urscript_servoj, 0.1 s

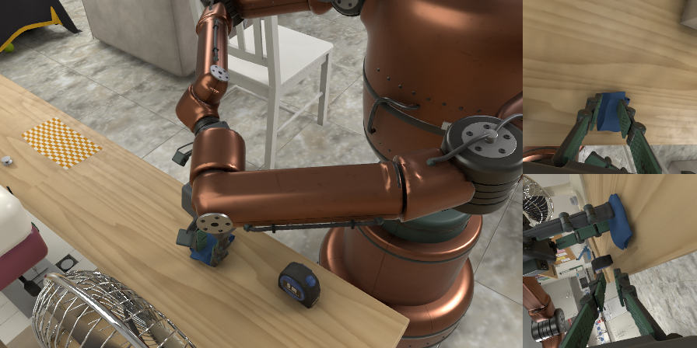R joints 7 73 -13 126 123 -28 30, 534 -201 803, 41 86 -29, -12 -26 -96, 19. L joints 96 8 -73 42 -87 77 -133, 643 -209 778, -1 -20 -98, -7 -98 20, 32. Torso joints 257. Camera 971 173 1466, -56 -43 -71, -61 80 -1
servoj([0.1262, 1.2684, -0.2291, 2.2066, 2.1397, -0.4862, 0.5272]) # right
rq_move(221) # right
servoj([1.6795, 0.1351, -1.2799, 0.7262, -1.5115, 1.3414, -2.3133]) # left
rq_move(195) # left
set_torso([0.257])

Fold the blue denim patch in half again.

servoj([1.6866, 0.1262, -1.2907, 0.7133, -1.5174, 1.3547, -2.3122]) # left
rq_move(204) # left
